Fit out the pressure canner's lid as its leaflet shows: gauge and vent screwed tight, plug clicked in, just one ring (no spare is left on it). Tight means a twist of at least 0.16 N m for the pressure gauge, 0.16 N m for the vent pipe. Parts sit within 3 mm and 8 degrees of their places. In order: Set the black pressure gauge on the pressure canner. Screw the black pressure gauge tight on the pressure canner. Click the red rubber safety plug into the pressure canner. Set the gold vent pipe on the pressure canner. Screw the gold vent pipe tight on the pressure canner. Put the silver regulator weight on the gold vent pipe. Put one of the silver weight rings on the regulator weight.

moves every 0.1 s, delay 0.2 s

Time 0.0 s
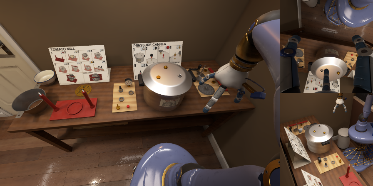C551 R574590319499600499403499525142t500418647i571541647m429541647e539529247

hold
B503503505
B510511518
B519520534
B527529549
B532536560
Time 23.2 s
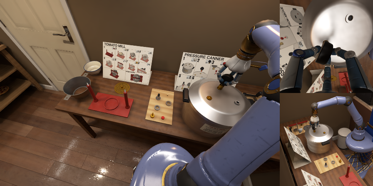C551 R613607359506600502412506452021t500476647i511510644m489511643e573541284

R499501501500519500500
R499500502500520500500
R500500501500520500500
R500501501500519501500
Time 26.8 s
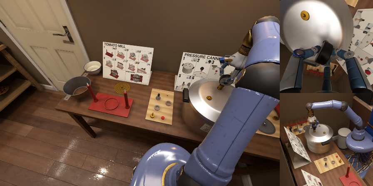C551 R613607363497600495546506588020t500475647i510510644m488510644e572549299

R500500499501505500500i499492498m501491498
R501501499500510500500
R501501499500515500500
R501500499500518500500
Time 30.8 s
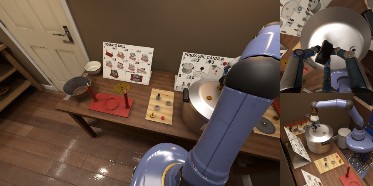C551 R615607360501600506499506400021t500475647i511509644m489510644e558541294

R498500500500519500500
R498500500500519500500
R498501500500519500500
R498501500500518500500
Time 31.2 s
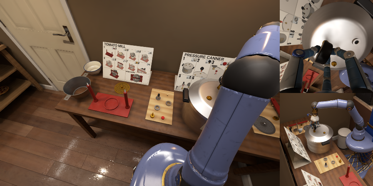C551 R615607359503600506470506405021t500475647i511509644m488510644e556541295

R499500500500515500500
R499500500499511500500
R499500500499506500500
R500500500500502500500
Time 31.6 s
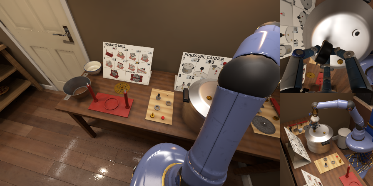C551 R614607359504600505447507415021t500474647i511509644m488509644e555541296

hold
hold
R500501500t500510496i499496498m501496499
Rt500503499i500499500m500498500
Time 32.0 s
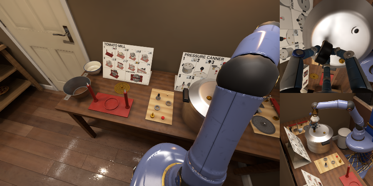C551 R614608359505600505445506417021t500474647i511510644m488510644e555541296

Rt500499500i501500500m499500500
Rt500499500i502500500m498500500
Rt500498500i502501500m497501500
Ri503501500m497501500
R500500500t500495499i510504501m491504501
Rt500490499i516507502m485507502
Rt500486499i519509502m482508502
Rt500485500i519510502m481509502
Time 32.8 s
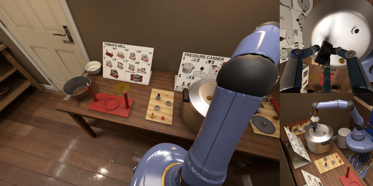C551 R614608359504600505445506417034t500469647i517512645m482513644e555541296

Rt500489500i515507501m485507501
Rt500495500
hold
hold
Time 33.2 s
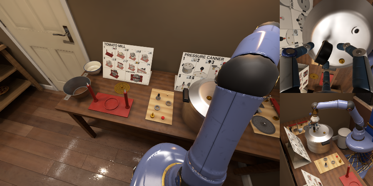C551 R614608359504600505445506417075t500452647i538523647m461522647e555541296

Ri501501500
R501499501499500501500
R502498502498500502500
R502498503497500502500
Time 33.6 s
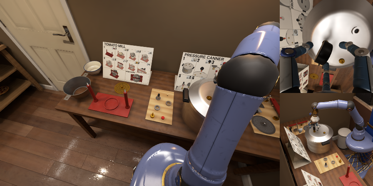C551 R614608359504600504445505417079t500452647i541524647m459524647e555542296

R501498504497500502500
R501498504497500502500
R502498502497500502500
hold
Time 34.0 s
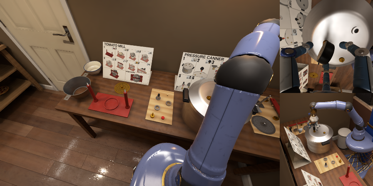C551 R615607360501600499445500417079t500452647i541524647m459524647e558545300

hold
R500500500500498500500
R500500500500489500500
R500500500500478500500
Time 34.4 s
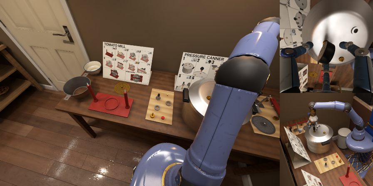C551 R615606361500600498446498416079t500452647i541524647m459524647e559546301

R500499500501464500500
R500499500500453500500
R500500500500449500500
R501500501500449500500
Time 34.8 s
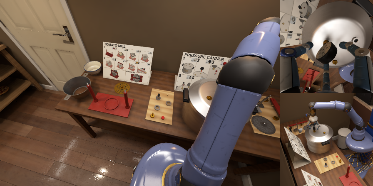C551 R615606361501600498494498400079t500452647i541524647m459524647e560545300

R501499500500449500500
R500499500500449500500
R500500500500449500500
R500501500500448500500
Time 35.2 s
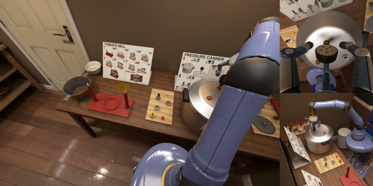C551 R614606362502600499565498424079t500452647i541524647m459524647e563545298

R500501499500449501500
R500500499500448501500
R500499500500448500500
R500499500500449500500
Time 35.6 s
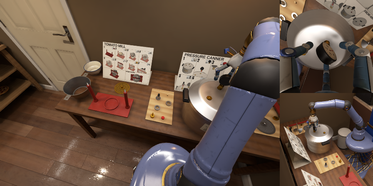C551 R613607362501600501600499493079t500452647i541524647m459524647e565544296

R500500500500449500500
R500500500500449500500
R499500500500449501500
R500500500500449500500
